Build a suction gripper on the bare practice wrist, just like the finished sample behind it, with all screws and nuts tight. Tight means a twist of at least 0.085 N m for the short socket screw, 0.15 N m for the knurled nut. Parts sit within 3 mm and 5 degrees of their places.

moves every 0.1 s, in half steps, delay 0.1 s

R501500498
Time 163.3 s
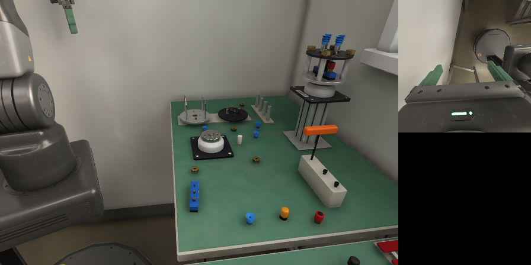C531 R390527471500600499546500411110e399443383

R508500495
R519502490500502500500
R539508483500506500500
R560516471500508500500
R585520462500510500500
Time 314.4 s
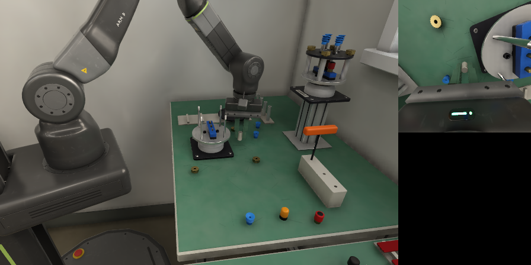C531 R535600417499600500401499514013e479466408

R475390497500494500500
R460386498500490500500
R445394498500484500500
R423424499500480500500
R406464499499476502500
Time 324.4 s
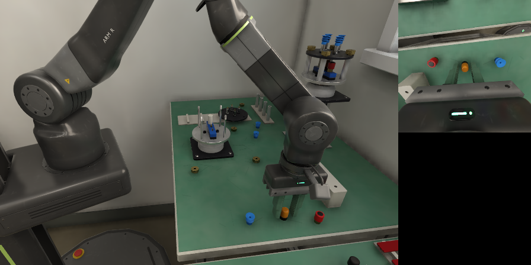C531 R549609339499600500401500490016e497477365

hold
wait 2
R497488501
R497472503
R491450514
R484434526
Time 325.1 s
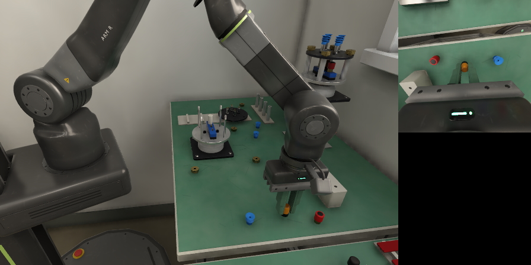C531 R548603340500600500401500490015e493474366

R471426547
R462426567
R455432584
R452440593
R450446597
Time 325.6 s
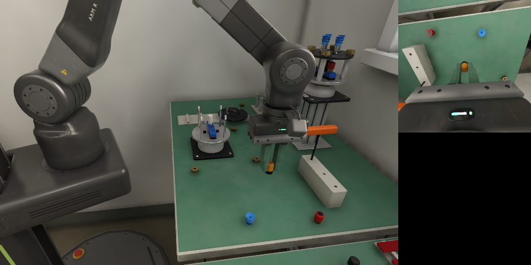C531 R538584359500600500401500490015e477459377

R448448598
R443454600
R440462601
R441468604
R443472605
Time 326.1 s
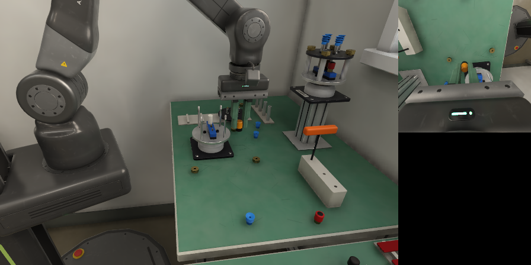C531 R523573387500600500401500490015e458449388

R443482605
R444498601
R457530580
R471558553
R486562527
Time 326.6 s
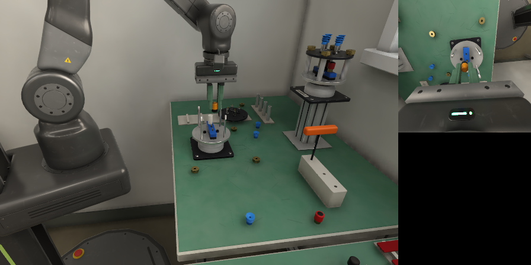C531 R511577410500600500401500490015e452448397

R495548509
R498530499
R501514498
R500506500
hold
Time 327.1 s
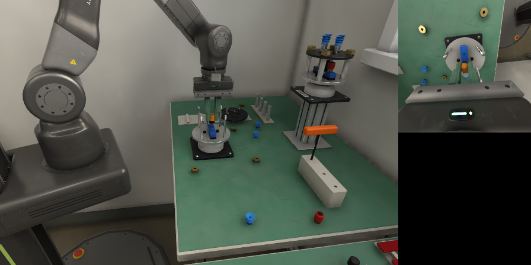C531 R511585411499600500401500490015e458451401

R498500499
R498500499
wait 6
R499500497
hold
hold
hold
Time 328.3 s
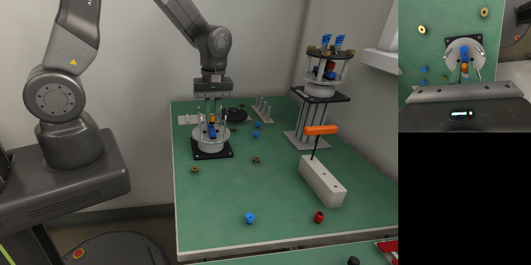C531 R511585411500600500401500490015e458451401

R497502501498500499500
R496504500
R496506500498500499500
R498506499
R501504498
R501502498
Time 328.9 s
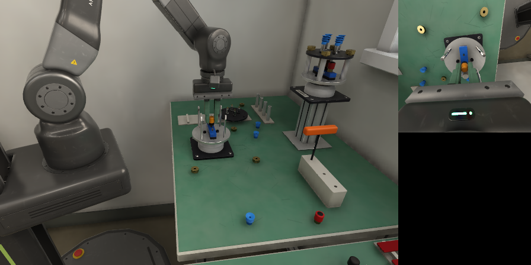C531 R510587411500600499401500490015e459452402

R498502499
R498504499
R498506499
R497504497
R496502499
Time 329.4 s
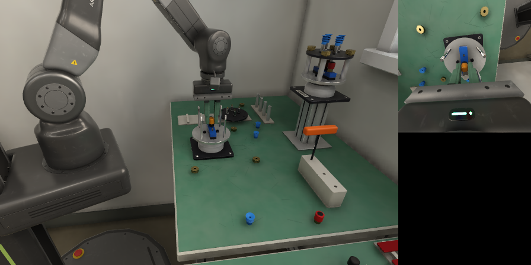C531 R510588411500600499401500490015e460452402

R498500499
hold
hold
R498502499
R498506499
R498506499
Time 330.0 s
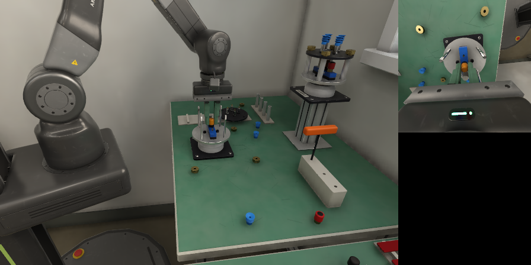C531 R510589411500600499401500490015e460453403

R498506499
R498506499
hold
R498502499
R498500499
R496498499
R496496500
hold
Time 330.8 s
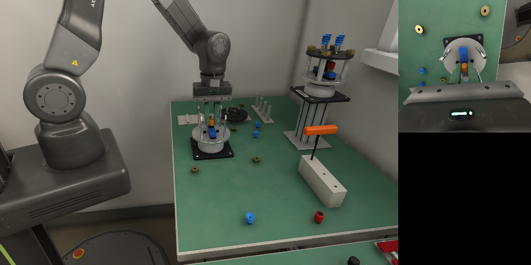C531 R510589411500600499401500490015e460453403

hold
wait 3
R498496499499500502514
R498498499499500502511
hold
hold
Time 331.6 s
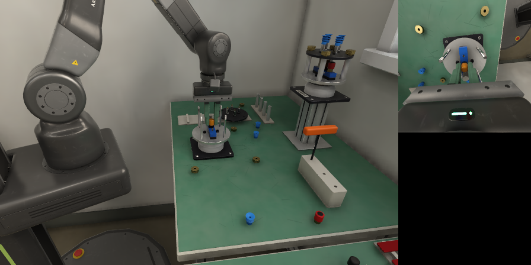C531 R510589411500600499401500490015e460453403

hold
hold
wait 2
R498488499
R501472498
R503450497
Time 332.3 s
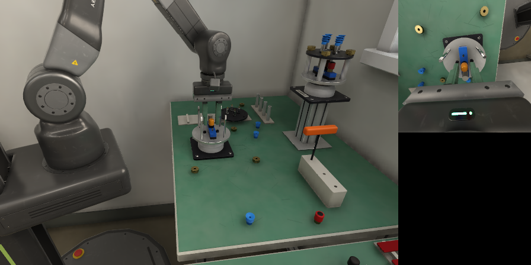C531 R510587411499600499401499490026e458452401

R511434489
R524428464
R541438438500500500504
R557464419
R567492408
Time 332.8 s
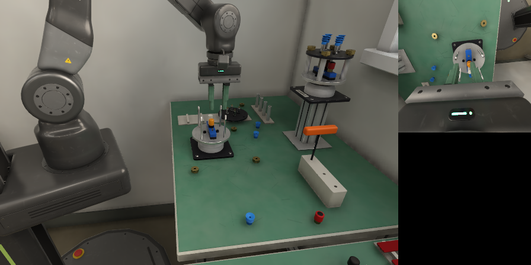C531 R517571401500600499401500490026e453448392

R570512405
R568522406
R565526409
R564528411501500498500
R564530411
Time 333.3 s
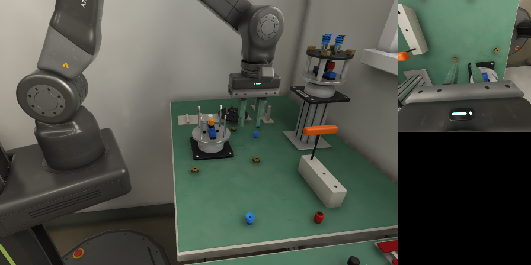C531 R536575376499600500401499490030e470455384

R565532409
R567536408
R569542409
R567550414
R560556420
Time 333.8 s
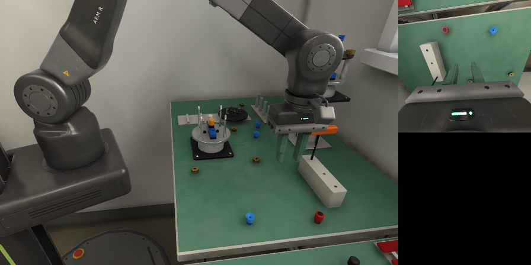C531 R555585351499600500401499490030e489469371

R552560432
R540562447
R525552469
R512540485
R504524495
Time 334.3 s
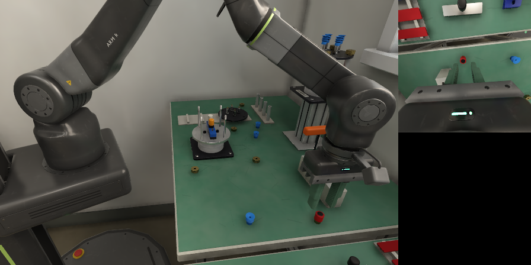C531 R566601336499600500401499490030e501483364

R500512500
R497504501
R497502501
hold
hold
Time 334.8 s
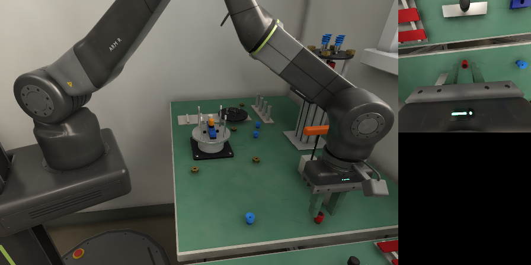C531 R567604335500600500401500490030e502484364

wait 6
R497498501
hold
hold
R495506502
R495514502
R497518503
R497518501500498500470
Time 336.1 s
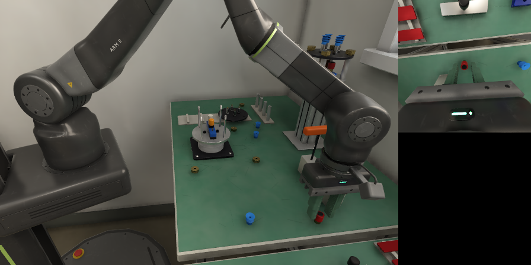C531 R567607336500600500401500490030e503486364

R497512501
hold
hold
hold
hold
